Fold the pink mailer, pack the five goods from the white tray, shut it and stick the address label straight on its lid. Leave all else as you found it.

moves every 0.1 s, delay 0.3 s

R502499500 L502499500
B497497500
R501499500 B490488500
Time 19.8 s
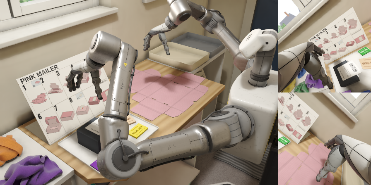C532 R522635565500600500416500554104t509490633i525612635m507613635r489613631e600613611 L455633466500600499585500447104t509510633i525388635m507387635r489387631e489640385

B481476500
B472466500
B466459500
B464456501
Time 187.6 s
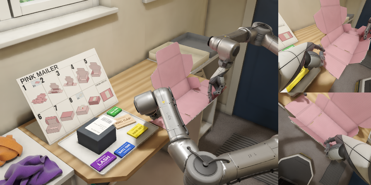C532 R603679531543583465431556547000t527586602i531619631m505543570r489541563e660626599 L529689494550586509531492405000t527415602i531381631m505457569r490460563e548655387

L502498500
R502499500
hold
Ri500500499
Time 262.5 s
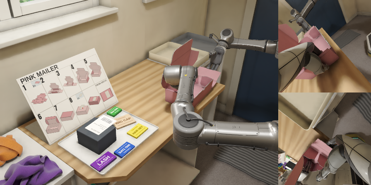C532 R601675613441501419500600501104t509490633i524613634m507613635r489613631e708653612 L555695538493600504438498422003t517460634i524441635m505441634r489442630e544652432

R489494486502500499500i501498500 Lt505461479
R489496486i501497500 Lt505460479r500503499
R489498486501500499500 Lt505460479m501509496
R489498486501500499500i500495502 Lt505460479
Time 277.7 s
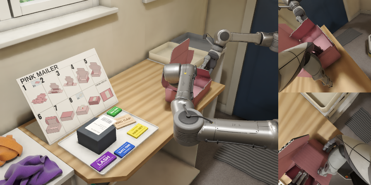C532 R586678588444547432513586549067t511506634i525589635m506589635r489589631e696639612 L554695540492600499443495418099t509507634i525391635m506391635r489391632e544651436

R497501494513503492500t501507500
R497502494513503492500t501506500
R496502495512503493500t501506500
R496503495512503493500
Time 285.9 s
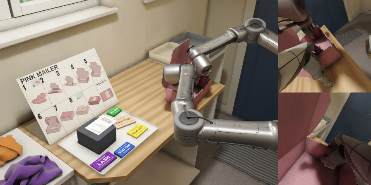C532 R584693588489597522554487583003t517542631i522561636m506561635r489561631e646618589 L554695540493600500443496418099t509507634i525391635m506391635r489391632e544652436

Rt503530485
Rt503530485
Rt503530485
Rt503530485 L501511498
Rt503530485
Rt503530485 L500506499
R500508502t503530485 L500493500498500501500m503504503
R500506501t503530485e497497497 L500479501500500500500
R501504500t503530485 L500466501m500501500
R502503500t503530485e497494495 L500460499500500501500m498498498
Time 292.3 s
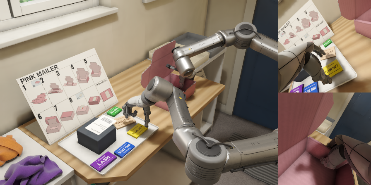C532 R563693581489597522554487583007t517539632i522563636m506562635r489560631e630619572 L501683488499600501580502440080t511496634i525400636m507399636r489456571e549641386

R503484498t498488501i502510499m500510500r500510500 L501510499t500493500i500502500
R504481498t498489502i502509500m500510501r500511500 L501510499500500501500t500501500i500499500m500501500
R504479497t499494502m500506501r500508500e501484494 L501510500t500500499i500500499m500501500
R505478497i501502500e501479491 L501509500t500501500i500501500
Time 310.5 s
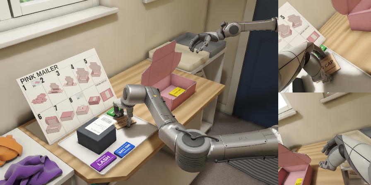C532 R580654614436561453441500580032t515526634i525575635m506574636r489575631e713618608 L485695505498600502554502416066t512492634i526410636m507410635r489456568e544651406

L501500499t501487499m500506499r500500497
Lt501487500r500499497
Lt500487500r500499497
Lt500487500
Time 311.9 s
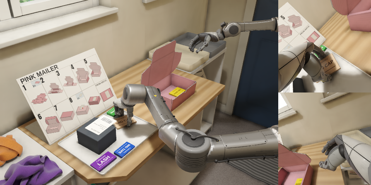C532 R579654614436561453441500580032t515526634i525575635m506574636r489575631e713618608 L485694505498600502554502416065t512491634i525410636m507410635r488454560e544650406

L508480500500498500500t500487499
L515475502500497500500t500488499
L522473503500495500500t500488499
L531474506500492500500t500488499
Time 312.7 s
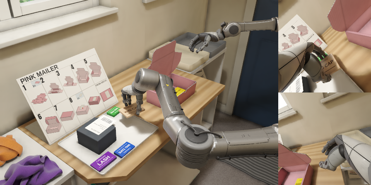C532 R580653614436561453441500580032t515526634i525575635m506574636r489575631e714618608 L499678508497600502564503423065t512491634i525410636m507410635r488454560e544643404

L537489526499491500500t500487500i500505500
L536490528500493500500t500488499
L534492530500495500500t500488499
L532497533t500488499
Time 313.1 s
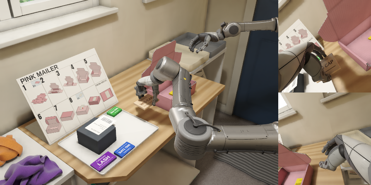C532 R580654615436561453441500580032t515526634i525575635m506574636r489575631e713619608 L515673518498600501575502434065t512491634i526410635m507410635r488454560e543640412

L531498536500499500500t500488500
L532499537t500488500
L531500536t500488500
L527507534t500488499e508502539
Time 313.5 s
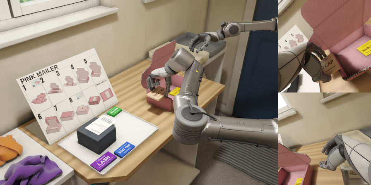C532 R580654615436561453441500580032t515526634i525575635m506574636r489575631e713619608 L529671533498600501578502438065t512491634i526410635m507410635r488454560e543639428

L520517530t500488499
L509531521t500488499
L500541512t500488500
L496538505t500488500
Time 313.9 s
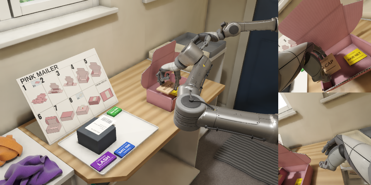C532 R580653615436561453441500580032t515526634i525575635m506574636r489575631e713618608 L540674549498600501578502438065t512491634i526410635m507410635r488454560e546640444

L496530501t500488500
L497522499t500488499
L498515499t500488499e501509500
L499510499t500488499
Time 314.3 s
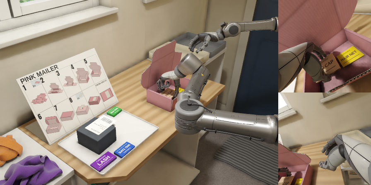C532 R579654615436561453441500580032t515526634i525575635m506574636r489575631e713618608 L539690552498600501578502438065t512491634i526410635m507410635r488454560e547650447

L500506499t500488500
Lt500488500
L500500499t500488500
Lt500488499
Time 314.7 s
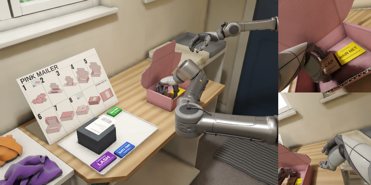C532 R580654615436561453441500580032t515526634i525575635m506574636r489575631e713617608 L539695553498600501578502438065t512491634i526410635m507410635r488454560e547653447

Lt500487499
Lt500492500i500503500m500504500
L501500499t500498500i500501500m500501500
L502500500t500501500i500499500m500499500
hold
L501497499t500501500i500499500m500499500
L501489498t500501500i500499500m500499500
L502479496t499504500i500496500m500496500
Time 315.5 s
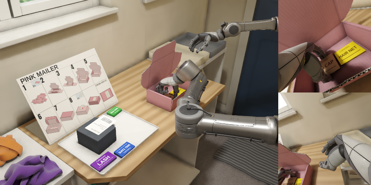C532 R580654615436561453441500580032t515526634i525575635m506574636r489575631e713617608 L539696553498600501578502438068t511493634i526409635m507409635r488454560e548653447

L502468493i500494500m500494500r500502504
L499462489t500502500r500501506
L494460479r500500507
Re496502501 L488463470t500499500r501501506e493478475
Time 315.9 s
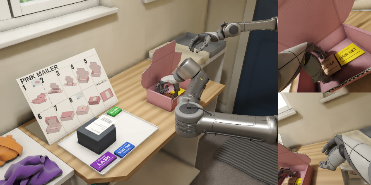C532 R580654615436561453441500580032t515526634i525575635m506574636r489575631e713617608 L539690552498600501578502438073t511496634i526406635m507406635r488454560e547649446

L479476462i499500500r501501505
L472489458r500501503
L468498457
L466499459
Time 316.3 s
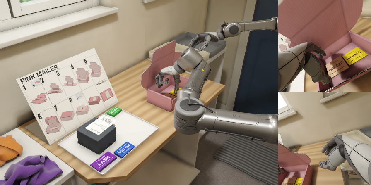C532 R580654615436561453441500580032t515526634i525575635m506574636r489575631e713617608 L536674543497600502578503438077t511496634i526403635m507403635r489456569e544641435

L463500461e499498465
L461500465
L457503469
L454505475500499500500
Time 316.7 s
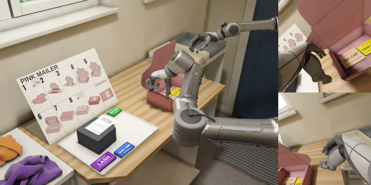C532 R580654615436561453441500580032t515526634i525575635m506574636r489575631e713618608 L520673523498600501578503438077t511496634i525403635m507403635r489456571e543641418

L451509485500498500500
L449512495500497500500e499505511
L451515507500497501500
L456517514500497501500
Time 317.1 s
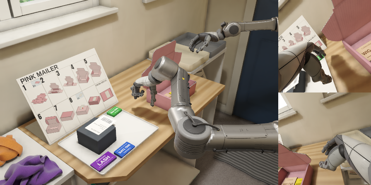C532 R580653614436561453441500580032t515526634i525575635m506574636r489575631e713618608 L503675513498600501579502438077t511496634i525403635m507403635r489456571e543642411

L464518516500497501500
L473516514501498502500
L482511511
L489506507501499502500
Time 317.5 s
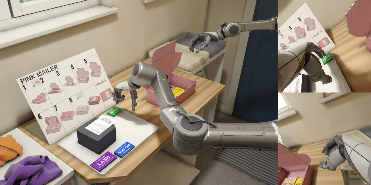C532 R579654615436561453441500581032t515526634i525575635m506574636r489575631e713618608 L482682516500600500581501442077t511496634i525403635m507402635r489456571e543645423

L496502503
hold
L501499500
hold
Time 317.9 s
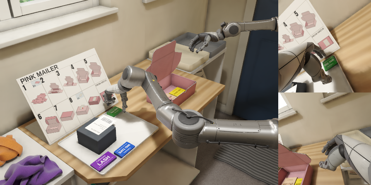C532 R580654615436561453441500580032t515526634i525575635m506574636r489575631e714618608 L475687520498600501582502443077t511496634i525403635m507402635r489456571e543647429

L501500500500500500500
L500502499
L500504499
L500504498
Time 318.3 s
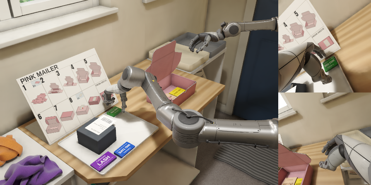C532 R580654615436561453441500580032t515526634i525575635m506574636r489575631e714618608 L475687520498600501582503443077t511496634i525403635m507402635r489456571e543647429

L500504498
L500505499
L500505499
L500505499
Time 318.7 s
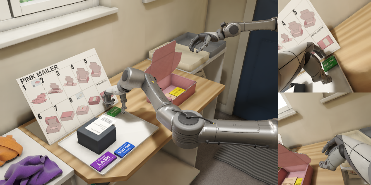C532 R580654615436561453441500580032t515526634i525575635m506574636r489575631e714618608 L474689520498600501582502443077t511496634i525403635m507402635r489456571e543648429

L501505498
L501504498
L501502498
L501502499
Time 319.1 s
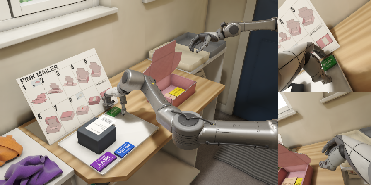C532 R580654615436561453441500580032t515526634i525575635m506574636r489575631e714618608 L474692520498600501582502443077t511496634i525403635m507402635r489456571e544650429

L501502500
L501502500
L501501499
L501501498
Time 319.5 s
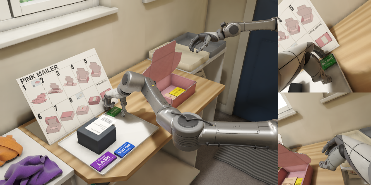C532 R580654615436561453441500580032t515526634i525575635m506574636r489575631e714618608 L474693520498600501582502443077t511496634i525403635m507402635r489456571e544651429

L500501498
L500501499
L501502499
L501502499
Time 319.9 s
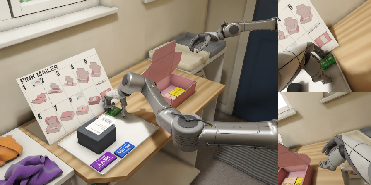C532 R580654615436561453441500580032t515526634i525575635m506574636r489575631e714618608 L474694520498600501582503443077t511496634i525403635m507402635r489456571e544651429

L501499499
hold
L500499498
Lm499500500
hold
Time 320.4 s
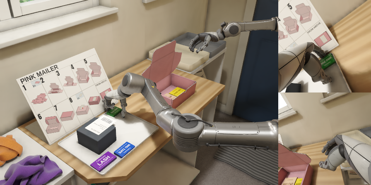C532 R580654615436561453441500580032t515526634i525575635m506574636r489575631e713618608 L474694520498600501582503443077t511496634i525403635m507402635r489456571e544652429

hold
L501499499t500499500i500501500m500501500
L502498498t501495500i500505500m500504500
L503498497m500505500
L505498495t501495500i500505500m500505500
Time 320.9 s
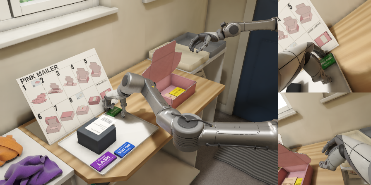C532 R580654615436561453441500580032t515526634i525575635m506574636r489575631e714618608 L474694520498600501582503443077t511496634i525403635m506402635r489456571e544651429

L506499495t500497500i500501500m500503499
L506500494t500494500i500503500m500507499r500500498
L506501494t500491500i500504500m500510499r500500497
L505502495t500492500r500500497
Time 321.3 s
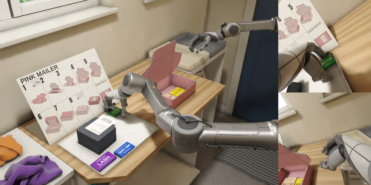C532 R579654615436561453441500580032t515526634i525575635m506574636r489575631e714618608 L475694519498600501582503443070t512490634i525408635m507400636r489456571e543652427

L504503496t499495500r500500497
L503503496t499506500i500498500r500500503
Lm499512500
Lm499514500
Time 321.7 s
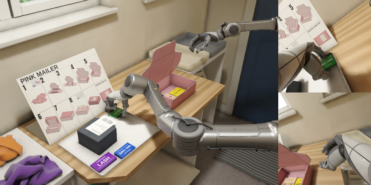C532 R580654615436561453441500580032t515526634i525575635m506574636r489575631e714618608 L477694518497600502582503443060t513481634i525411635m507400635r489456567e543652424

Lm499516500
Lt500501500m499518499
Lm499519499
Lm499519498
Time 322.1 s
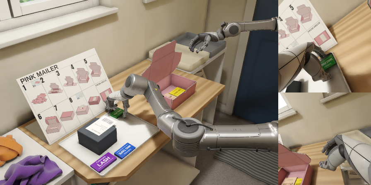C532 R580654615436561453441500580032t515526634i525575635m506574636r489575631e714618608 L477694518497600502582504443067t512488634i525409635m508400636r489456571e543652424

Lm499519498
Lt500498500i500502500m499505499
Lt501496500i500505500m499500499
L501502497t501496500m499499499
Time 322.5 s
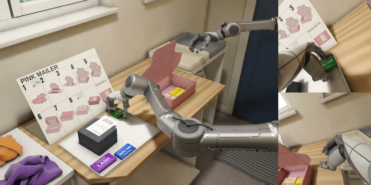C532 R580654615436561453441500580032t515526634i525575635m506574636r489575631e714618608 L477694518497600502582504443064t512488634i525412635m508404636r489456571e543652424

Lt501496500i500505500
L501501498t501496500i500505500
Lm499500501
Lt501497500i500504500
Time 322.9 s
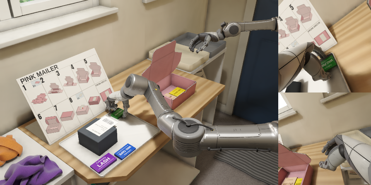C532 R580654615436561453441500580032t515526634i525575635m506574636r489575631e713618608 L477694517497600502582503443059t513484634i525417635m507402635r489456571e543652424

Lt500497500i500504500
Lt500497500i500504500
Lt500501500i501500500
Lt500498500i500501500m500502500
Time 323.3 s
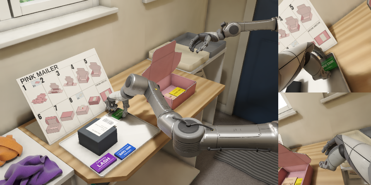C532 R580654614436561453441500580032t515526634i525575635m506574636r489575631e713618608 L478694517497600502582503443053t513481634i525422635m507402635r489456571e543652424

L500501499t500493499i500503499m500504500r500500498
Lt501489499i499505499m500506500r500500497
Lt500490499i499505499r500500497
L501500498t500491499i499507499m499507500r500500497
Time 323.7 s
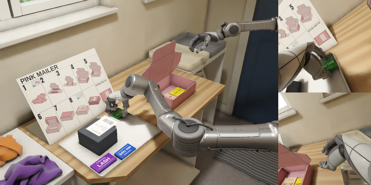C532 R580654615436561453441500580032t515526634i525575635m506574636r489575631e713618608 L477694517497600502582503443051t514480634i526423635m507402635r489456570e543652424

Lt500491499i499508499r500500497
L501501498t500492499r500499497
Lt500492498r500499497
Lt500491498r500499497
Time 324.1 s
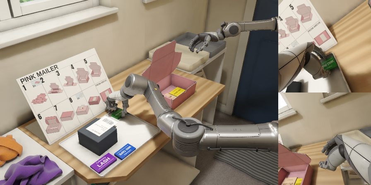C532 R580654615436561453441500580032t515526634i525575635m506574636r489575631e713618608 L477694517497600502582503443049t514477634i526422635m507403635r489456566e543652424

Lt500492498r500499497
Lt500492498r500499497
Lt499492498r500499498
Lt499492499
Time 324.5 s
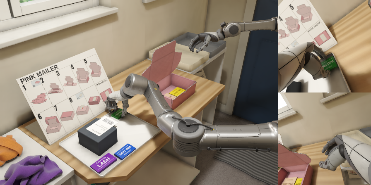C532 R580654615436561453441500580032t515526634i525575635m506574636r489575631e714618608 L477694517497600502582503443048t514477634i526422636m507403635r489455562e543652424

L501499499500500500500t499492499
L501498500t499492499
L501497501t499491498
L501496500t499491498m500506499
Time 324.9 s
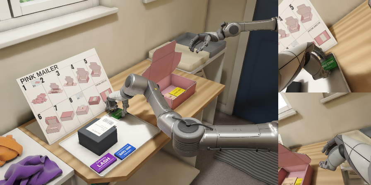C532 R580654615436561453441500580032t515526634i525575635m506574636r489575631e714618608 L477694518497600502582503443048t514478634i525422636m507403635r489454560e543652424

L501495499t499491498
L501497499t500492499i500505499m500503500
L500496500t500492499i500507499
L500494499t500492499m500502500
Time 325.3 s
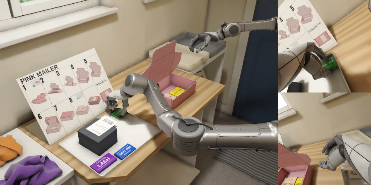C532 R580653614436561453441500580032t515526634i525575635m506574636r489575631e714618608 L477693518497600502582503443041t515475633i525425635m506410635r489454560e543652424

L501492499t500492499i499509498m500503500
Lt500492499i499510498
Lt500491499
Lt501490499i498511498m500502500
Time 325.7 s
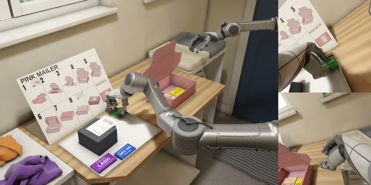C532 R580654615436561453441500580032t515526634i525575635m506574636r489575631e713618608 L477691518497600501582503443038t515473633i526425636m506412635r489454560e543651424

hold
L501499498t501489498i498512498m500502500
L502499497
L502499496
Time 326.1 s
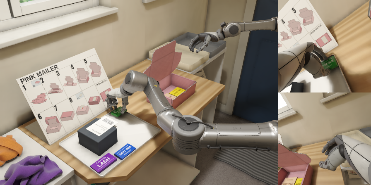C532 R580654615436561453441500580032t515526634i525575635m506574636r489575631e714618608 L477691518497600501582503443037t515473634i526425636m506415635r489454560e543650425

L503500496
L503501496
L502502496
L502502497
